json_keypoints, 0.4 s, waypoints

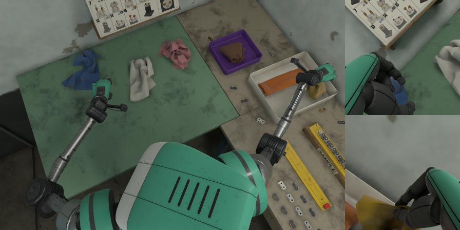R 401 -832 948, 8 -40 -91, 19 -89 41, 0, tips 14 36 126, 17 52 126, 6 45 66, -10 42 59, -22 41 53. L 601 126 977, 40 -10 -91, -88 23 -42, 20, tips 15 -23 124, 15 -71 125, 6 -43 74, -10 -40 66, -21 -39 60. Base. Camera -34 20 2042, 37 -11 -92, -29 -96 0
{"right": {"points": [391.1, -783.9, 1057.8, 399.2, -823.0, 944.2, 403.0, -840.9, 952.4], "thumb": [14.4, 36.3, 125.6], "index": [16.8, 51.9, 125.7], "middle": [6.3, 44.6, 66.3], "ring": [-10.1, 41.8, 59.0], "little": [-21.7, 40.8, 53.4]}, "left": {"points": [552.2, 138.7, 1085.9, 583.3, 130.9, 968.6, 618.0, 121.8, 985.1], "thumb": [14.8, -22.8, 124.1], "index": [15.1, -71.4, 125.2], "middle": [6.3, -43.2, 74.2], "ring": [-10.0, -39.8, 66.3], "little": [-21.0, -38.9, 59.8]}, "base": [0.0, 0.0, 0.000]}

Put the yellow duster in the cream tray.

{"right": {"points": [372.4, -687.6, 984.6, 383.1, -740.1, 876.8, 386.6, -757.1, 887.3], "thumb": [15.2, 47.9, 122.3], "index": [17.9, 44.3, 123.3], "middle": [6.3, 44.6, 65.8], "ring": [-10.2, 41.9, 58.4], "little": [-21.0, 40.9, 52.8]}, "left": {"points": [552.1, 138.8, 1086.0, 583.1, 131.0, 968.7, 617.9, 121.8, 985.2], "thumb": [15.0, -23.4, 124.2], "index": [14.6, -70.8, 125.1], "middle": [6.3, -43.1, 74.2], "ring": [-10.0, -39.9, 66.2], "little": [-20.8, -38.8, 59.8]}, "base": [0.0, -0.1, 0.000]}
